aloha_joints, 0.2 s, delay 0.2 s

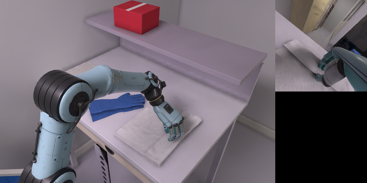R joints -54 -9 25 105 -43 68 114, 637 304 24, 3 -2 -100, 77 -64 4, 21, tips 18 36 148, 25 75 149, 5 74 149, -15 72 145, -33 76 130. Camera 457 -380 788, 3 79 -61, 100 -4 0
[-0.939, -0.148, 0.436, 1.834, -0.749, 1.192, 1.988, 0.18, 0.018, 0.036, 0.148, 0.025, 0.075, 0.149, 0.005, 0.074, 0.149, -0.015, 0.072, 0.145, -0.033, 0.076, 0.130]

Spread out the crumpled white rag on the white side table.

[-0.937, -0.147, 0.441, 1.835, -0.776, 1.195, 2.000, 0.07, 0.018, 0.042, 0.148, 0.025, 0.068, 0.149, 0.005, 0.066, 0.149, -0.015, 0.063, 0.145, -0.032, 0.068, 0.130]
